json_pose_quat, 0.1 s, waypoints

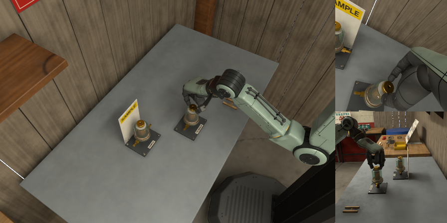R 483 -107 142, 0 0 -100, 80 -60 0, 19, tips 18 29 149, 22 80 150, 9 54 85, -13 51 74. Camera 414 503 974, 16 -55 -82, -96 -27 0
{"arm": {"position": [0.483, -0.107, 0.142], "rotation": [0.001, -0.895, -0.446, 0.000], "gripper": 0.019, "thumb": [0.018, 0.029, 0.149], "index": [0.022, 0.080, 0.150], "middle": [0.009, 0.054, 0.085], "ring": [-0.013, 0.051, 0.074]}}

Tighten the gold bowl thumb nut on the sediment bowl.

{"arm": {"rotation": [0.001, -0.895, -0.446, 0.001], "gripper": 0.013, "thumb": [0.003, 0.035, 0.149], "index": [0.037, 0.075, 0.150], "middle": [0.008, 0.054, 0.084], "ring": [-0.013, 0.051, 0.073]}}
